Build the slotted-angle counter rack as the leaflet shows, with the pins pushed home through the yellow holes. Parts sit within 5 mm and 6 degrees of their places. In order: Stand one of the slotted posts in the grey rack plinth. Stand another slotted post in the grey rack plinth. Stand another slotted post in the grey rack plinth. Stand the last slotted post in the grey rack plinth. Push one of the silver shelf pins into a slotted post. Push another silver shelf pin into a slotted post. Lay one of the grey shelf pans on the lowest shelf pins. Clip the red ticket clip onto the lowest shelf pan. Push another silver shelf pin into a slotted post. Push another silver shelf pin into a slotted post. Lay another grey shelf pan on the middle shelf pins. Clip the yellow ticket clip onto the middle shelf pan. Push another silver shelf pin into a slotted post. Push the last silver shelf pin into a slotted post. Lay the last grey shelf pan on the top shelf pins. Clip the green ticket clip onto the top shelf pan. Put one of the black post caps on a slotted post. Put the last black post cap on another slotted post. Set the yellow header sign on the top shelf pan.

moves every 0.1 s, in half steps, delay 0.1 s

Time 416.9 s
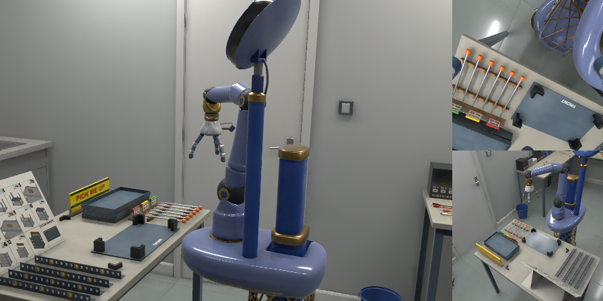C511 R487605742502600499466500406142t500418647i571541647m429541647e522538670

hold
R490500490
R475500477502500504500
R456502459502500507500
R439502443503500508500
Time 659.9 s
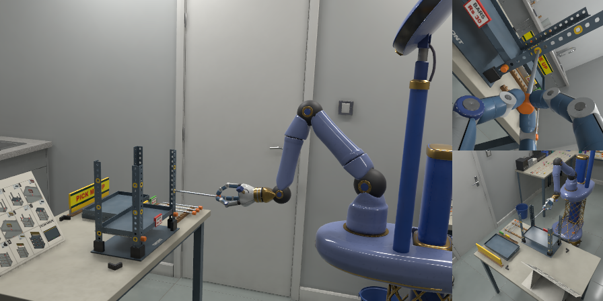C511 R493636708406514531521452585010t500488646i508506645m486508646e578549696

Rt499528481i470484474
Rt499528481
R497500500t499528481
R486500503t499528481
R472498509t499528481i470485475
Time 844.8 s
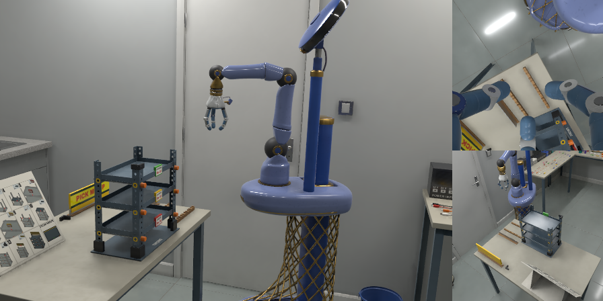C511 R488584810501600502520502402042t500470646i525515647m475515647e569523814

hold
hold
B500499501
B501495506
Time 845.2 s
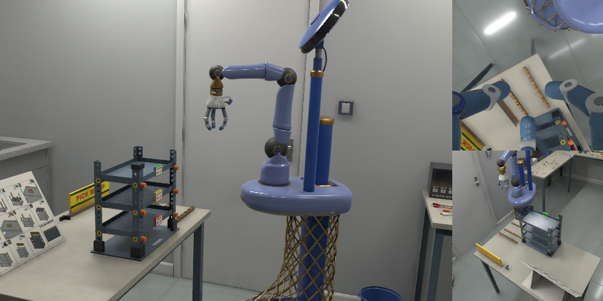C511 R488584810501600502520502402042t500470646i525515647m475515647e569523814

B501489513
B502483521
B503477529
B504470537
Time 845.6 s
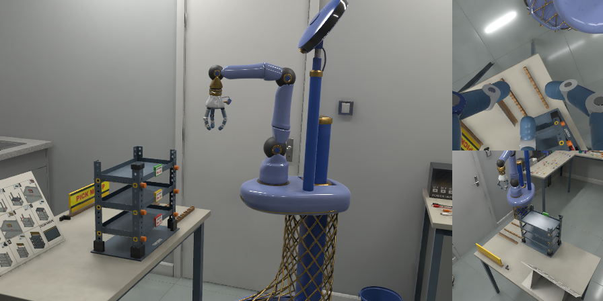C511 R487584811501600503524502403042t500470646i525515647m475515647e567523818

B505464544
B507459550
B507455555
B508451561
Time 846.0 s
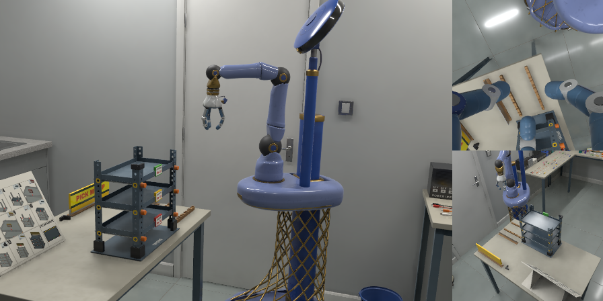C511 R482584814501600503538502408042t500470646i525515647m475515647e559523836

B509447565
B509444568
B510442571
B511441573
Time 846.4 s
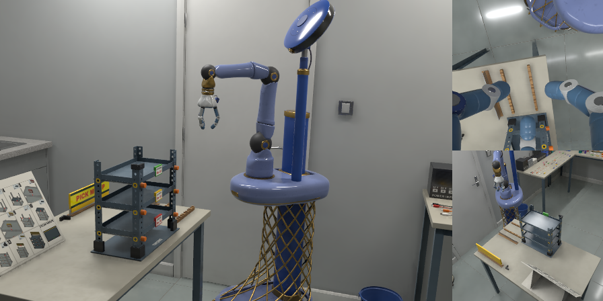C511 R476584817500600503554502416042t500470646i525515647m475515647e550523850

B510440574
B510439575
B510441572
B510443570
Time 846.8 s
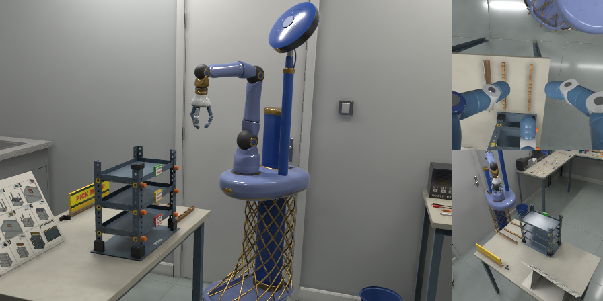C511 R468584820500600503572502430042t500470646i525515647m475515647e532523868

B510443570
B509447566
B508450561
B508453557
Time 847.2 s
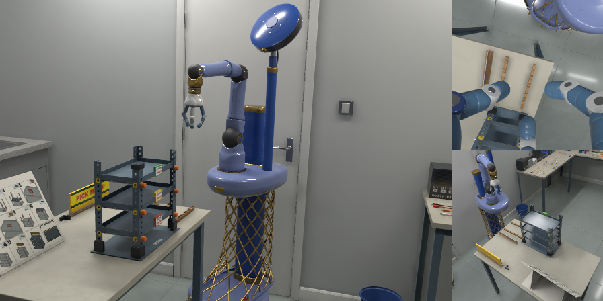C511 R459584820499600502585502447042t500470646i525515647m475515647e513523880

B507459550
B505464544
B504470537
B503475531
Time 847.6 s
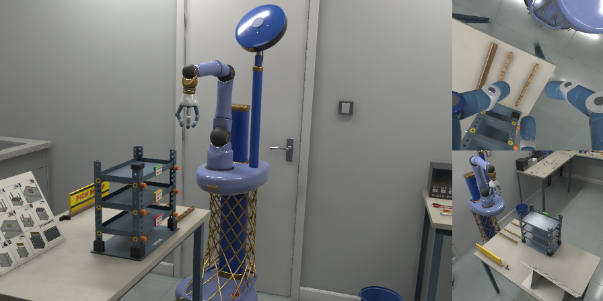C511 R453584818499600502592502462042t500470646i525515647m475515647e493523888

B502482523
B502488514
B501494506
B503495502
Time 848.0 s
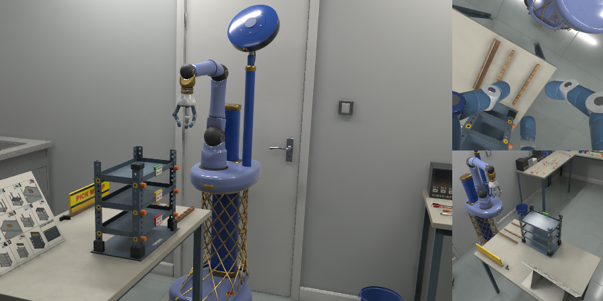C511 R451584817498600502595502468042t500470646i525515647m475515647e488523889

B510489500
B519479499
B527470499
B533463499
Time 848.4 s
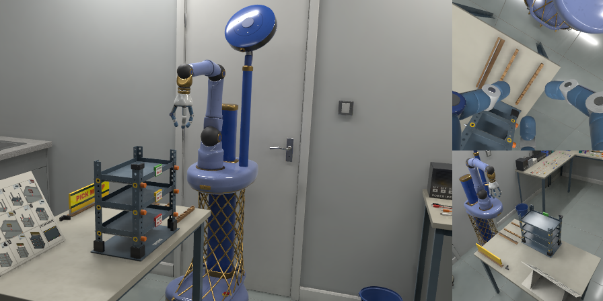C511 R445584815498600502595502468042t500470646i525515647m475515647e482523887

B537457500
B539455500
B540454500
B540455500
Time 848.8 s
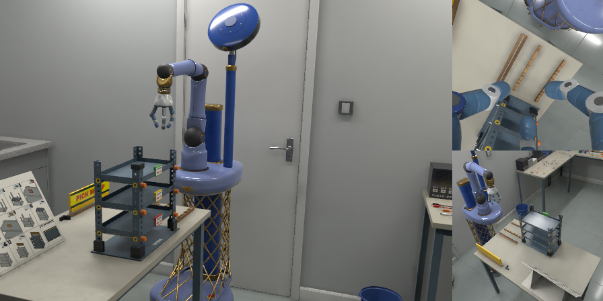C511 R422584806498600502595502468042t500470646i525515647m475515647e460523878

B537459500
B531464500
B524472500
B516482499
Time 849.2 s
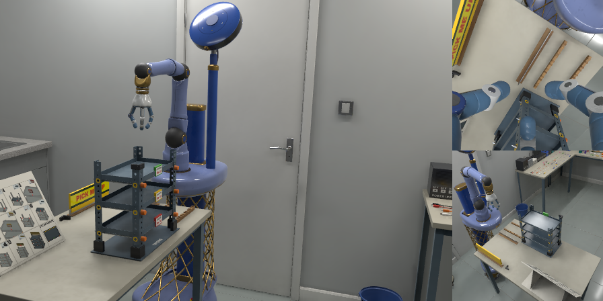C511 R398584796499600502595502468042t500470646i525515647m475515647e434523867

B508491499
hold
hold
hold
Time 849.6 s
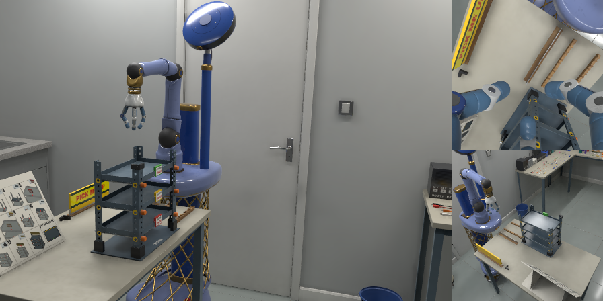C511 R394584794499600502595502468042t500470646i525515647m475515647e431523866

hold
hold
hold
hold
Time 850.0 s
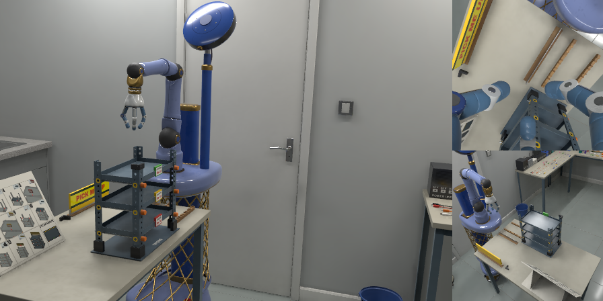C511 R394584794498600502595502468042t500470646i525515647m475515647e431523866

R494502497500508500500t500501500i498499500m501499500
R488506492500516500500t500503500i496497499m504497499
R481510488500526500500t500512496i485491494m515491494
R478512485499532499500t500501500i499499500m501499500
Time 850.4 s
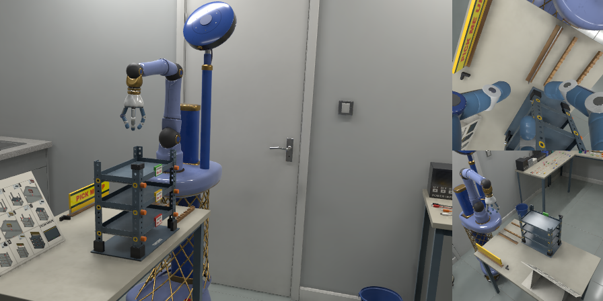C511 R393585794499600502592502462040t500471646i524514647m476514647e431523865

R477512484499534499500t500509497i489494496m511494496
R474512484500536500500t500496502i506504503m494504503
R474514484500538500500i505503502m495503502
R477514484499536499500
